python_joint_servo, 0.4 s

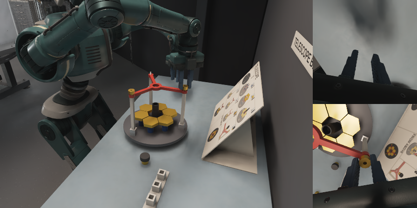R joints 123 7 -121 82 -53 73 114, 478 -12 1035, 1 -1 -100, 81 58 0, 23. L joints 98 76 -107 124 -94 81 -72, 358 318 910, 0 0 -100, 87 -50 0, 28. Torso joints 385. Base. Camera 622 -753 1382, -28 82 -50, 94 33 1
right.servo_j([2.150, 0.129, -2.116, 1.437, -0.926, 1.274, 1.992])
right.gripper.move(0.023)
left.servo_j([1.708, 1.320, -1.873, 2.159, -1.636, 1.413, -1.250])
left.gripper.move(0.028)
torso.move(0.385)
base.move(0.000, 0.000, 0.000)

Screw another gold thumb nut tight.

right.servo_j([2.241, 0.069, -2.244, 1.438, -0.783, 1.197, 2.628])
right.gripper.move(0.033)
left.servo_j([1.709, 1.320, -1.871, 2.159, -1.634, 1.415, -1.250])
torso.move(0.384)
